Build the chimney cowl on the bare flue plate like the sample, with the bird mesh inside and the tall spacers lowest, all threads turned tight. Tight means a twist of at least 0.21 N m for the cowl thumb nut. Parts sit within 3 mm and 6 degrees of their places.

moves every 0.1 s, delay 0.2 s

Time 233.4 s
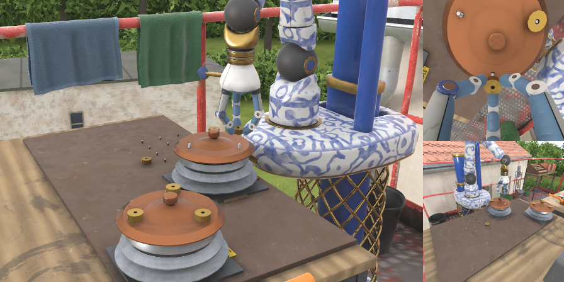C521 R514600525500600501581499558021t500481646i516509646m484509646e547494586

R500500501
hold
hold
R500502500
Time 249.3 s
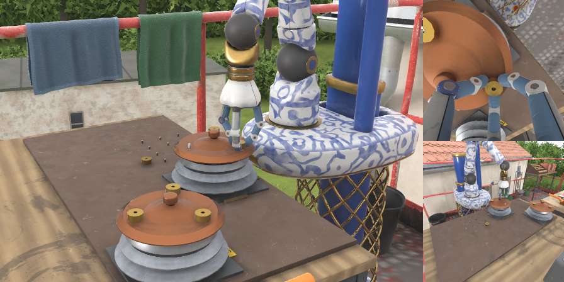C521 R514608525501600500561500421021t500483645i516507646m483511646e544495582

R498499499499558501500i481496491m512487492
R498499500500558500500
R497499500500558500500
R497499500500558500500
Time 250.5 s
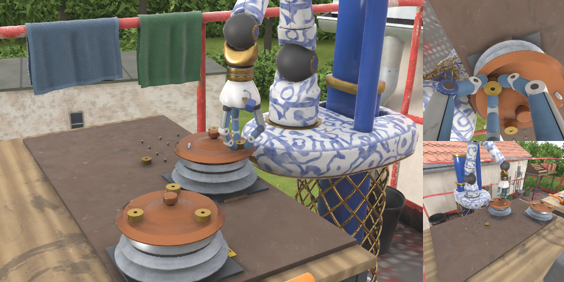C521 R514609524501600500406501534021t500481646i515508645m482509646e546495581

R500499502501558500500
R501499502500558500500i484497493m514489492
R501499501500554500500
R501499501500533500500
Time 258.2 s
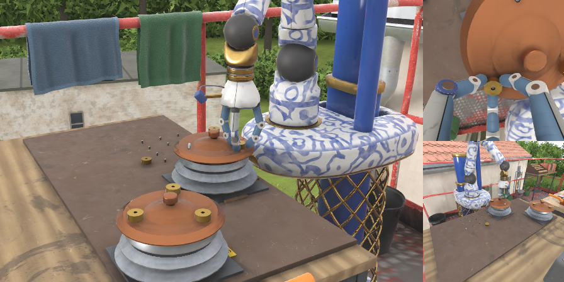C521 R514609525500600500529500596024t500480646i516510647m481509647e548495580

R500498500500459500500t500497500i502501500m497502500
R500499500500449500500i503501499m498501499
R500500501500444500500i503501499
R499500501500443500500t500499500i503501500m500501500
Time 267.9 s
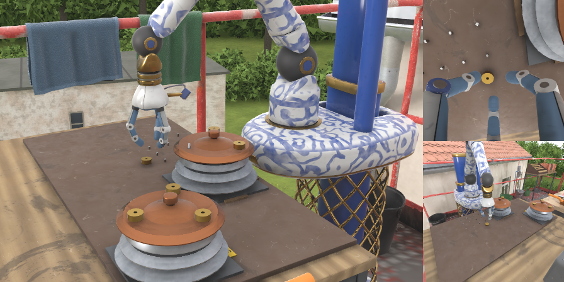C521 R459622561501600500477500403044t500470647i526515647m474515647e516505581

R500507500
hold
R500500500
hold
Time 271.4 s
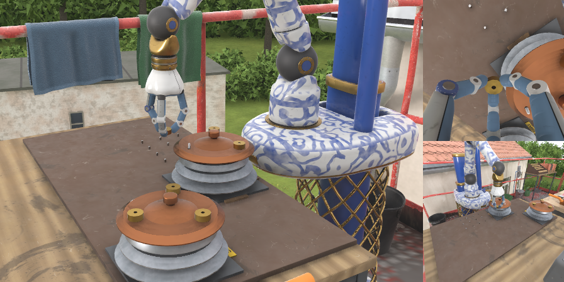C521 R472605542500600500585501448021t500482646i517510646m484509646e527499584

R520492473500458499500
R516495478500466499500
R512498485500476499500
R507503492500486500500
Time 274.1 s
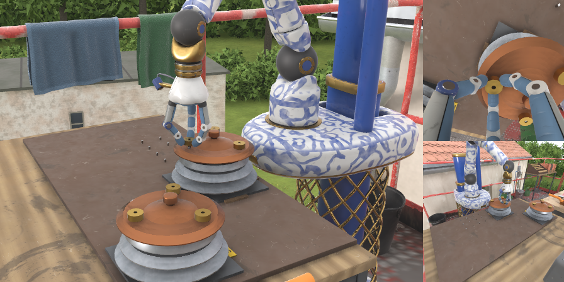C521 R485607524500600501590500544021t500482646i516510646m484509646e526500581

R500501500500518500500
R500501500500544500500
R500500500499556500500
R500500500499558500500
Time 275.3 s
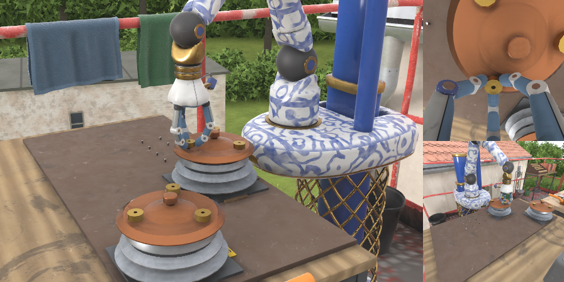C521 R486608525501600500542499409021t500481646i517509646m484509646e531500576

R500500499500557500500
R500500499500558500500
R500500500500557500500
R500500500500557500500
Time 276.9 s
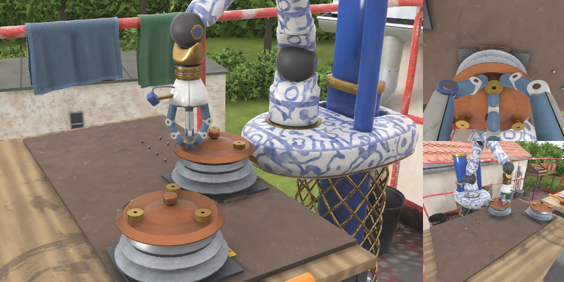C521 R485608525500600500494500600021t500482646i517510646m484509646e540500566

hold
hold
R501501499500498500500t500505498i491496496m508494496
R501501499500497500500t500501500i500500501m501500500
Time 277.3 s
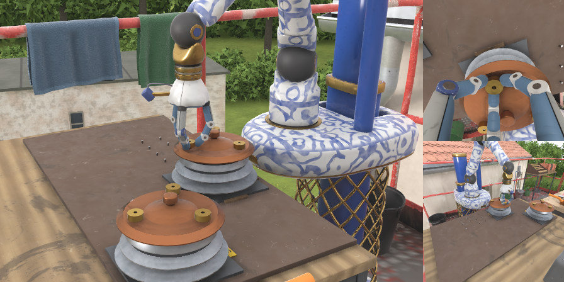C521 R485608525500600500534500594021t500482646i517510646m485509646e541500565

R501500500500495500500t500499500i501500500m499501500
R500500500500490500500t500498500i501500500m499501500
R500499500500474500500t500498499i501501499m498501499
R500498500500459500500t500497500i502501500m498501500
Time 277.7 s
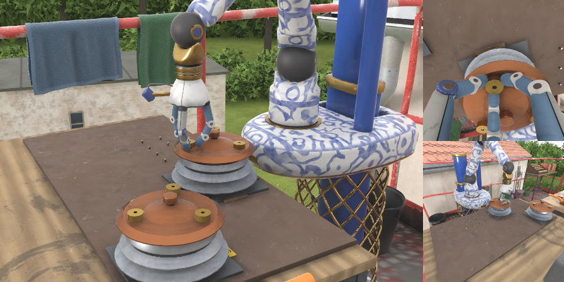C521 R485608524500600500531500595023t500481646i518510647m484510646e541500566

R499499501500451500500t500498500i502501500m498501500
R499500501500448500500
R499499501500446499500i500500499
R499499501500446499500t500499500i500500499m498501500
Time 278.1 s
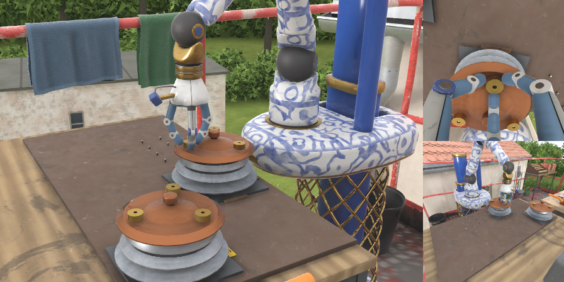C521 R486608524500600501485499599029t500478646i520512646m482511646e539500568

R500499500499446500500t500498500i500501500
R500499500499446500500t500498501i501501501m498501500
R500500501500447500500
R499500501500446500500
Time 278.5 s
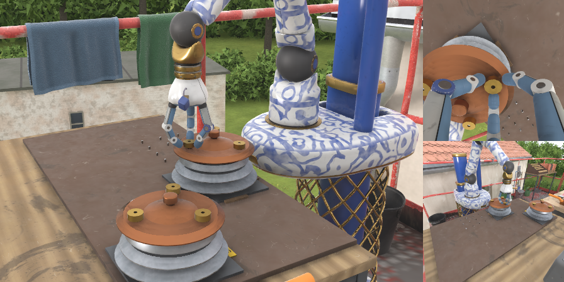C521 R485608525500600500412500547031t500477646i521512645m480512646e537499570

R500500500500446500500
R500500500500446500500
R500500500500446500500
R500500500500446500500
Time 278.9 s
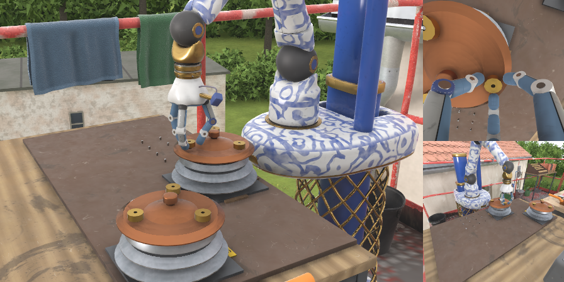C521 R485607525500600500406500467034t500475647i522513646m479513646e535499573

R500500500501447500500
R500500500501447500500
R500500500500446500500
R500500500500446500500
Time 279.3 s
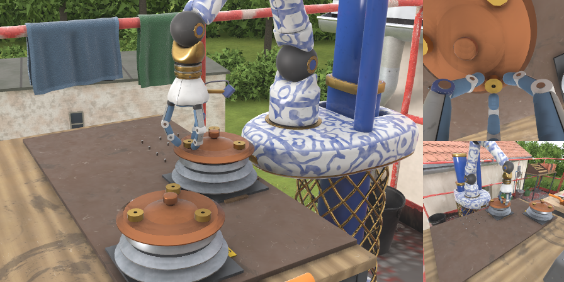C521 R485608525500600500461500408034t500475647i522513646m479513646e533499574

R500499500500446500500
R500500500500446500500
R500500501501446500500
R500501500501447500500
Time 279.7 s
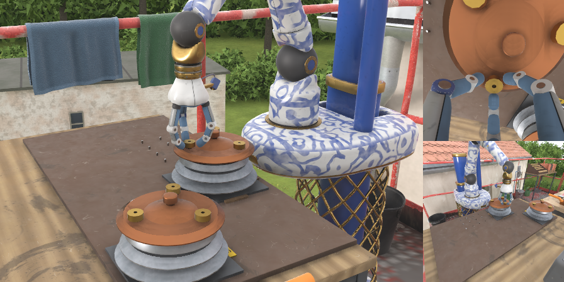C521 R485607525500600500542500409034t500475647i522513646m479513646e531499577

R500501500500447500500
R500501500500446499500t500503500i498499500m502499500
R500500500500446499500t500505500i496498500m504497500
R500500500500450500500t500505500i496497500
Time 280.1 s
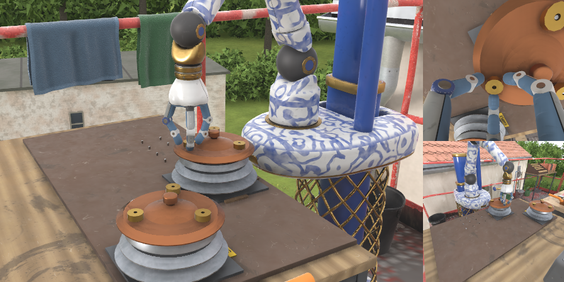C521 R485608525500600500595500469034t500475647i522513646m479513646e528500578

R500500501500469500500t500505500i496497500m504497500
R500500500500490500500t500505500i496497500m500501500
Rt500501500i496498500m499501500
R500500500500504500500t500503498i496498498m505497498
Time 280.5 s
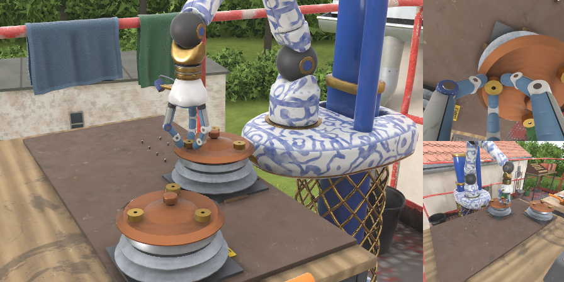C521 R485608525500600500593500536025t500481647i518510647m481510647e526500580

R500500500500525500500t500507496i492495495m511493495
R500500500500547500500t500510495i488494493m514492493
R500500500500556501500i487494494m513491494
R500499500500558501500t500511496i485494493m514491493
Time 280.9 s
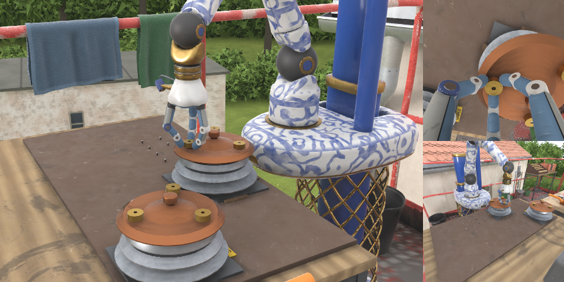C521 R485608525500600500595500530023t500482647i517509647m481511647e526500580

R500499500499559500500t500511495i484493492m515489492
R500499499499558500500t500512494i483493491m516489491
R500499499500558500500
R499499499500558500500
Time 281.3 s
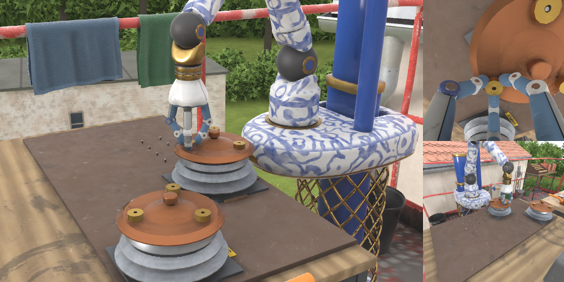C521 R485608525500600500579500438021t500483646i517509646m483511646e529500578

R499499499500558500500e508500493
R499499499500558500500
R499499499500558500500
R498499500500558501500i482495491m515489491
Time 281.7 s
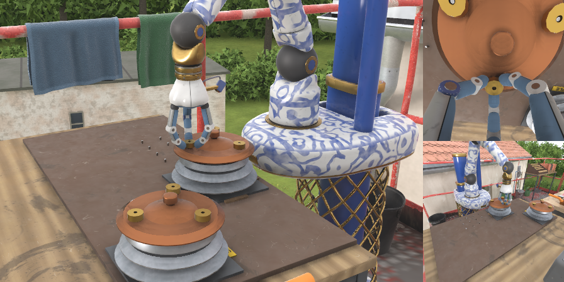C521 R486608525500600500513500401021t500483646i517508646m483510646e532500575

R498499500500558501500
R498499500499558500500
R498499500499558500500
R499499500500558500500
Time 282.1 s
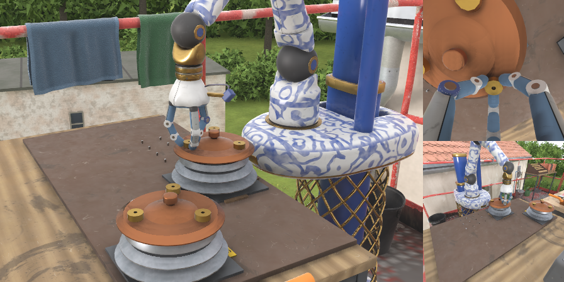C521 R486608525500600500431500428021t500483646i517508646m483510646e534500573

R499499501500558500500
R499499501500558500500
R499499501500558500500
R499499501500558500500
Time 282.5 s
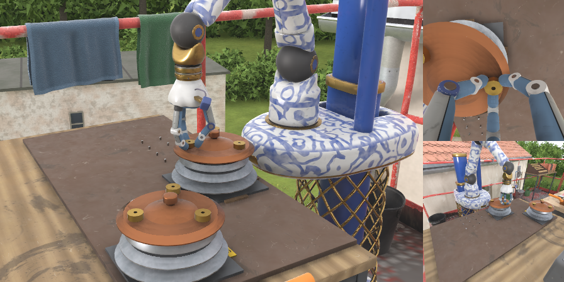C521 R485608524500600500402500520021t500482646i516508646m483509646e536500571

R500499501500558500500
R500499501500558500500e508501491
R500500501501558499500
R501500501501558499500
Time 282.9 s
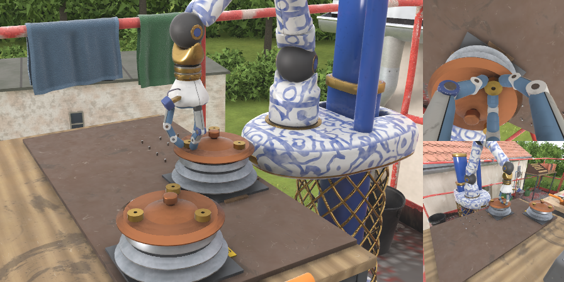C521 R485608524500600500445500583021t500483646i516509646m482509646e538500568

R501499501500558500500
R501500500500554500500
R502500500501533500500
R502499500501511500500
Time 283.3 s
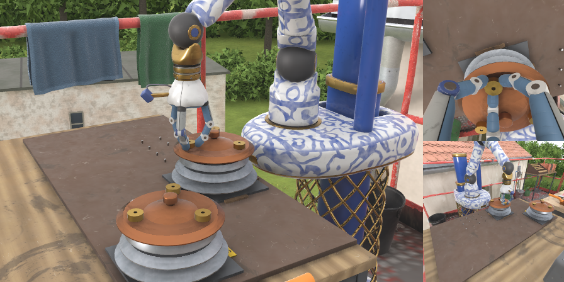C521 R485608525501600500530500595021t500483646i516509646m482509646e541501565

hold
hold
R501500500500498500500t500510496i487496494m512492494
R501500500500497500500t500503499i496499498m504497498
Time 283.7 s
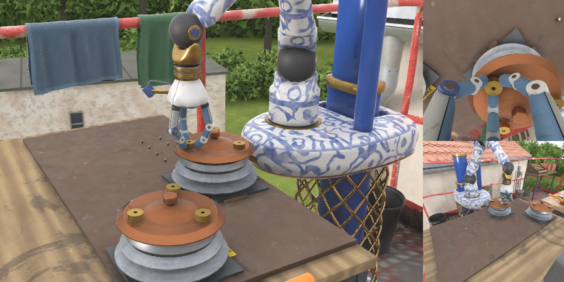C521 R485608525500600500566500575021t500483646i516509646m482509646e543501563

R502499499500494500500t500499500i501500500m499500500
R501499499500489500500t500499500i501501500m499501500
R501499500500474500500t500498500i501501500m499501500
R501498500500458500500t500498500i501501500m498501500
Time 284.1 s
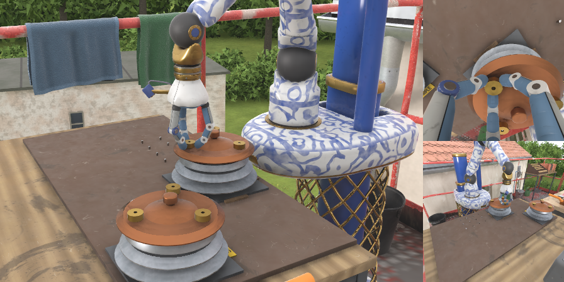C521 R485608525500600500564500577022t500482646i517509646m482509646e543501564

R500498501500449500500t500497499i503501500m497502500
R500499501500444500500m498501500
R500500500500443500500t500498500m499501500
R500500500500443500500t500498500i501501500m500501500
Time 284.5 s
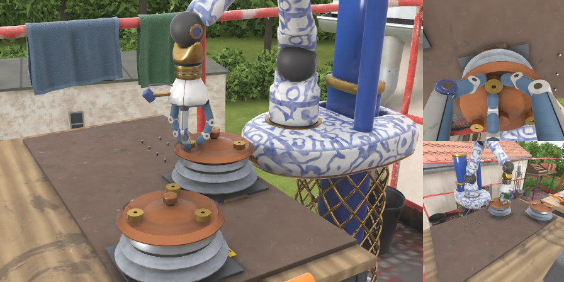C521 R485608525500600500511500599028t500479646i519511646m480511646e541500566

R499500500500443500500i501501500
R499500501499443500500t500499500
R500499501499442500500
R500499500500442500500
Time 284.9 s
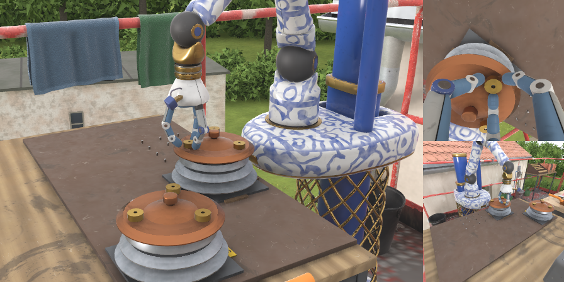C521 R485608525500600501431500572032t500476646i521512646m479512646e538500569

R500500500501443500500
R500500500500443500500
R500500500500443500500
R500500500500443500500
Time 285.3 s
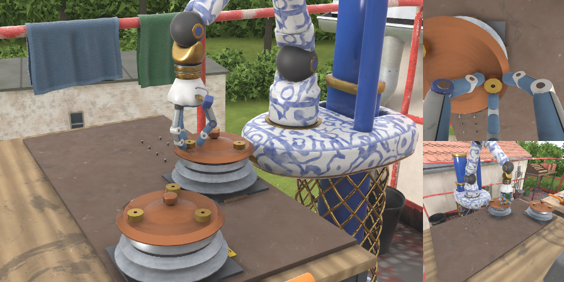C521 R485608525500600500400500491033t500476646i521512646m479512646e536499571

R500500500500443500500
R500500501501443500500
R500500500501443500500
R499500500500442500500
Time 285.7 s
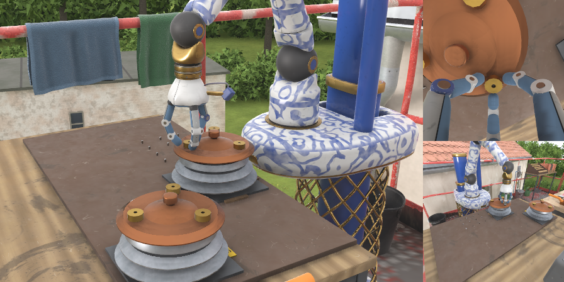C521 R485608525500600500443500417033t500476646i521512646m479512646e534499574

R499499500500443499500
R500499501501443500500
R500501500500443500500
R500501500500443500500
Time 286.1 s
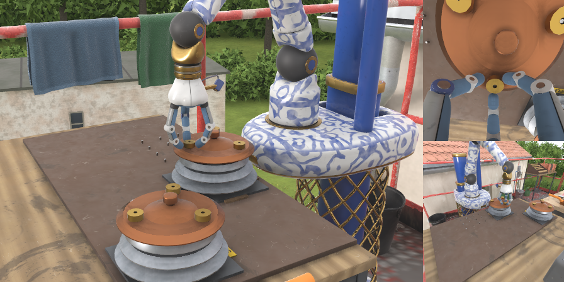C521 R485608525500600500528500404033t500476646i521512646m479512646e531499576

R500501500500443500500
R500501500500442500500t500502500i498499500m502499500
R500500500501442500500t500504500i496498500m504498500
R500500501501447500500m504498500
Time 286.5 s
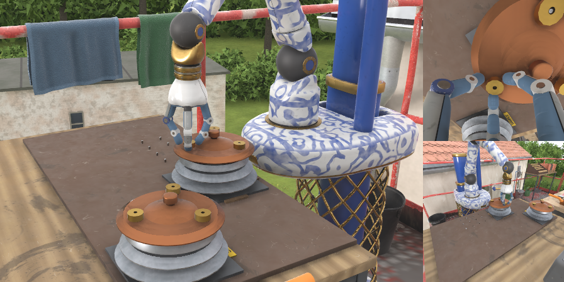C521 R485608525500600500592500461033t500476646i521512646m479512646e529500578

R500500500500468500500t500504500i496498500m504498500
R500500500500489500500t500504501i496498501m501500500
Ri496498500
R500500501500504500500t500499500i499499500m502500499
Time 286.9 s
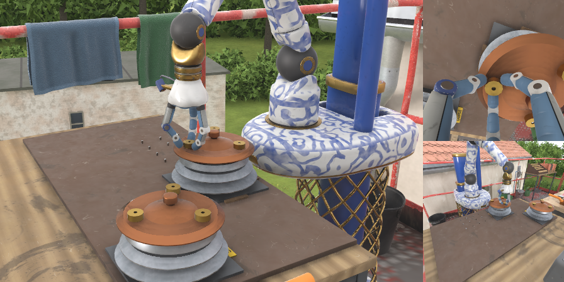C521 R485608525500600500595500532026t500480646i518510646m481510647e526500580

R500500501499525500500t500504497i494496496m509496496
R500500500499547500500t500509496i489494494m515493494
R500500500500557500500t500510496i487493493m516491493
R500500499500558500500t500510496i485494492m516489492
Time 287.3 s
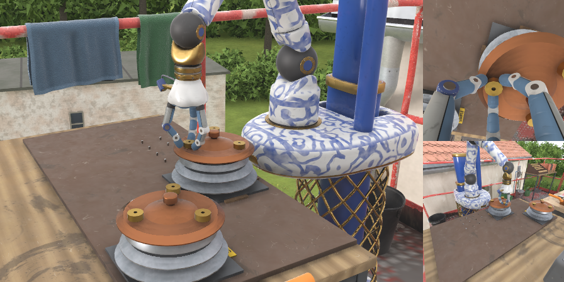C521 R485608525500600500598500517023t500481646i516508647m481511647e527500580

R500499499500558500500t500510495i483494491m516488491
R499499500500558500500i482495491m515487491
R499499499500558500500
R499499499500558501500i482496491
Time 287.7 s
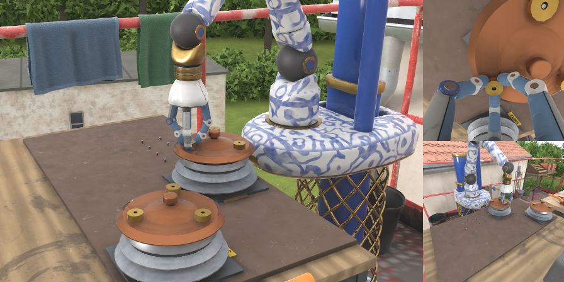C521 R485608525500600500576500435020t500483646i517506646m484512647e529500577

R499499499500558501500
R498499500499558500500
R498499500499558500500
R498499500500558500500i481497491m514487491
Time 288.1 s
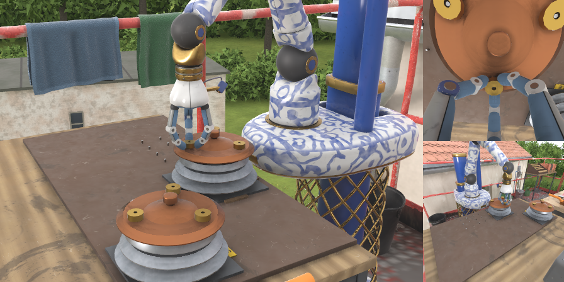C521 R486609525500600500497501400020t500483646i517506646m484511646e532500575

R498499500500558500500
R498499500500558500500e508501492
R498499501500558500500
R498499501500558500500
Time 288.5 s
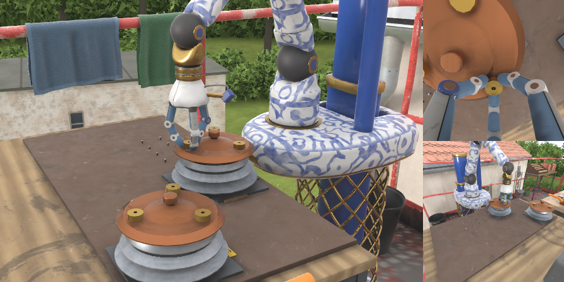C521 R486609525501600500427501431020t500483646i517506646m484511646e534500573

R498500502500558500500
R499500502501558500500t501512494i481498491
R499499502501558500500
R500500502500558500500
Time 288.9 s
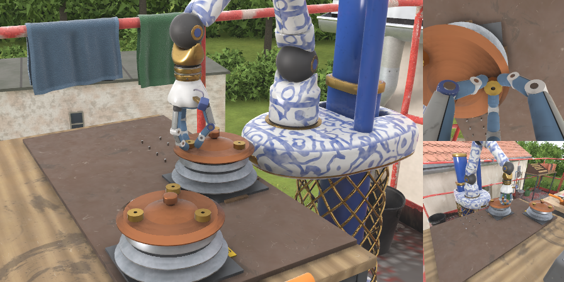C521 R485609524501600500403501524020t500482646i516506646m483510646e537500570

R500500502500558500500
R500500502501558500500
R501500502501558500500
R501500501500558500500i483498492
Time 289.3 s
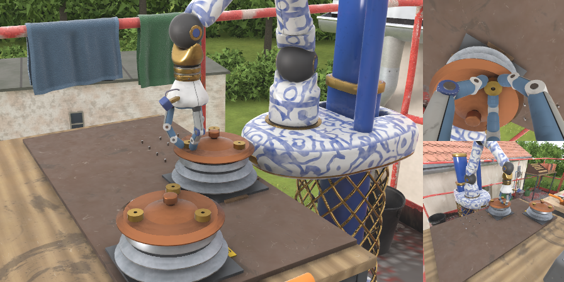C521 R485609525500600499458501591020t500482646i515507646m482509647e539500567

R501500501500558500500
R502500501501554499500
R502500500501533499500
R502500500500511500500
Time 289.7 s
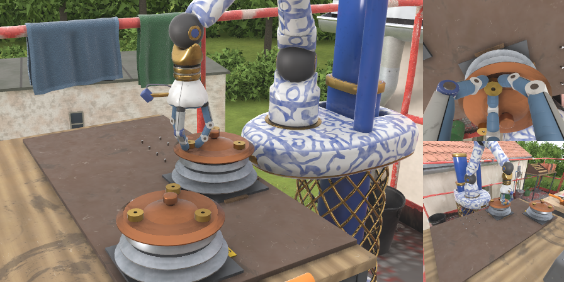C521 R485609525500600500535500594020t500483645i515507646m482509647e541501565

R502500500500502500500
hold
Rt501511495i483497492m517489490
Rt500508496i488497494m513492493
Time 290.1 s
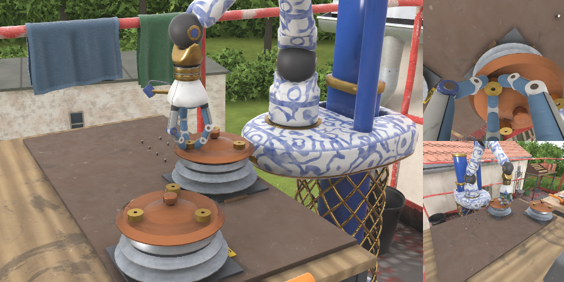C521 R485609525500600500570500572020t500483645i515508646m482509647e542501563

R502500499500498500500t500503499i496499498m505497498
R502500499500497500500t500499500i500501500m499500500
R502499500500494500500t500499500i501501500m499500500
R501499500500489500500t500498500i501501500m498501500
R501499500500474500500t500498500i501501500m498501500
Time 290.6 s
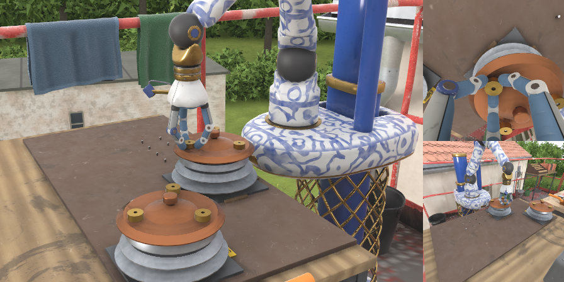C521 R485609525500600500569500573022t500481646i516508646m481510647e543501563

R501499500500458500500t500497500i502502500m497502500
R500499500500449500500t500498499i502502499
R499499500500444500500t500499499i501501499
R500500500500442500500i501501500
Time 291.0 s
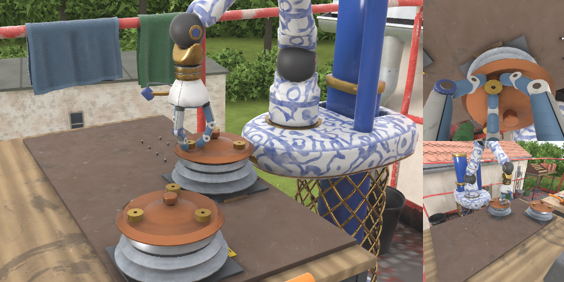C521 R485608525500600500536500593028t500478646i519510646m479511647e541501565

R500500501499442500500t500499501i502501501
R500500501499442500500i502502501
R500500500500443500500t500498501m501500500
R500499500500443500500
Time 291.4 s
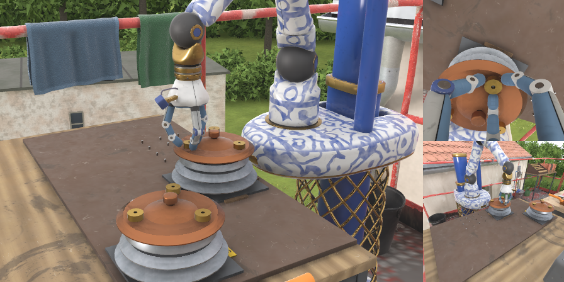C521 R485608525500600500451500587031t500477645i520511646m478512647e539500568

R500499500500442500500
R499500501500442500500
R499500500500442500500
R500500500500442500500
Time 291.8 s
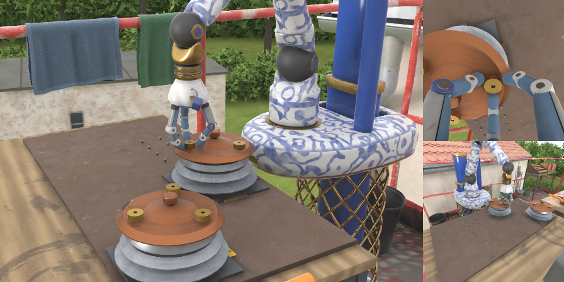C521 R485608525500600500401500517033t500475646i521512646m478512647e536500571

R500500500500442500500
R500500500500442500500
R500500500500442500500
R500499501500443500500
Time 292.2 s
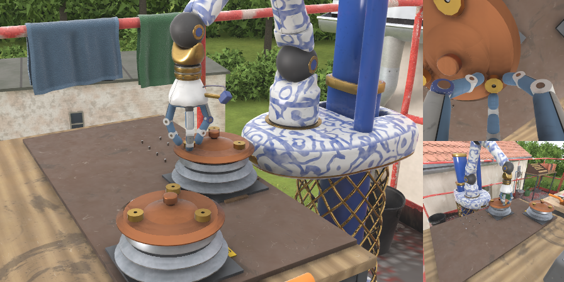C521 R485608525500600500425500434033t500475646i521512646m479512647e534500573

R500500501501443500500
R500500500501442500500
R500500500500442500500
R500500500500442499500
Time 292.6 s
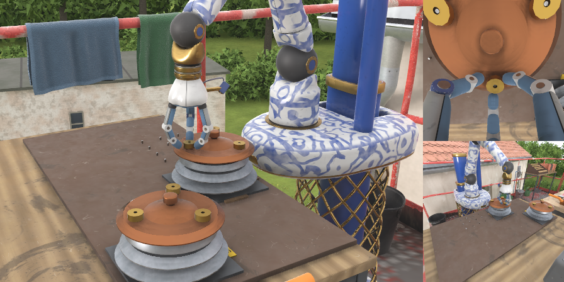C521 R485608525500600500505500400033t500475646i521512646m479512647e532500575

R500501500501442500500
R500501500500443500500
R500501501500443500500t500502500i498499500m503499500
R500500501500442500500t500505500i496498500m505498500
